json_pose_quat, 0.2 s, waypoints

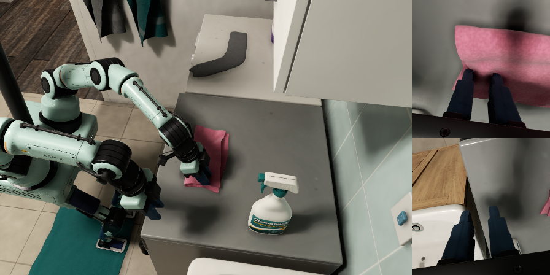R 408 -296 133, 29 -1 -96, 1 100 -1, 22. L 514 -115 21, 39 -2 -92, 4 100 0, 23. Camera 577 -624 872, -8 62 -78, 99 13 1
{"right": {"position": [0.408, -0.296, 0.133], "rotation": [0.148, 0.003, 0.989, -0.003], "gripper": 0.022}, "left": {"position": [0.514, -0.115, 0.021], "rotation": [0.200, 0.017, 0.980, -0.006], "gripper": 0.023}}

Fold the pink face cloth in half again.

{"right": {"position": [0.408, -0.295, 0.133]}, "left": {"position": [0.514, -0.109, 0.017], "rotation": [0.200, 0.014, 0.980, -0.002], "gripper": 0.013}}
